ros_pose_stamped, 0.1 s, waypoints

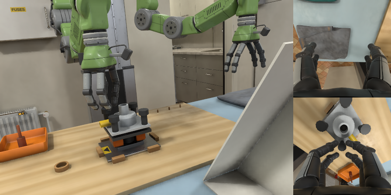R 534 -175 132, 0 0 -100, 77 -64 0, 17, tips 19 -16 147, 18 17 147, -18 17 146, -18 -16 147. L 478 386 153, 0 0 -100, 0 -100 0, 126, tips 18 74 147, 18 -74 147, -18 -74 147, -18 74 147. Base. Camera 1091 -290 280, -89 38 -25, 41 91 -9
right_pose: {position: {x: 0.5341, y: -0.1753, z: 0.1322}, orientation: {x: -0.906, y: -0.423, z: 0.001, w: 0.001}}
right_gripper: {position: 0.0167}
right_thumb: {thumb_x: 0.0188, thumb_y: -0.0161, thumb_z: 0.1469}
right_index: {index_x: 0.0184, index_y: 0.0166, index_z: 0.1466}
right_middle: {middle_x: -0.0184, middle_y: 0.0165, middle_z: 0.1465}
right_ring: {ring_x: -0.0184, ring_y: -0.0163, ring_z: 0.1465}
left_pose: {position: {x: 0.4781, y: 0.3860, z: 0.1530}, orientation: {x: 1.000, y: 0.000, z: -0.001, w: 0.000}}
left_gripper: {position: 0.1261}
left_thumb: {thumb_x: 0.0184, thumb_y: 0.0740, thumb_z: 0.1466}
left_index: {index_x: 0.0184, index_y: -0.0741, index_z: 0.1465}
left_middle: {middle_x: -0.0184, middle_y: -0.0741, middle_z: 0.1465}
left_ring: {ring_x: -0.0184, ring_y: 0.0741, ring_z: 0.1465}
base: {forward: 0.0000, left: 0.0000, turn_left: 0.000}

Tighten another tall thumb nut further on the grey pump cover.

right_pose: {position: {x: 0.5338, y: -0.1747, z: 0.1413}, orientation: {x: -0.905, y: -0.425, z: 0.001, w: 0.002}}
right_gripper: {position: 0.0171}
right_thumb: {thumb_x: 0.0188, thumb_y: -0.0162, thumb_z: 0.1469}
right_index: {index_x: 0.0184, index_y: 0.0170, index_z: 0.1468}
right_middle: {middle_x: -0.0184, middle_y: 0.0166, middle_z: 0.1464}
right_ring: {ring_x: -0.0184, ring_y: -0.0165, ring_z: 0.1464}
left_pose: {position: {x: 0.4783, y: 0.3862, z: 0.1530}, orientation: {x: 1.000, y: 0.000, z: 0.000, w: 0.000}}
base: {forward: -0.0004, left: -0.0002, turn_left: 0.000}
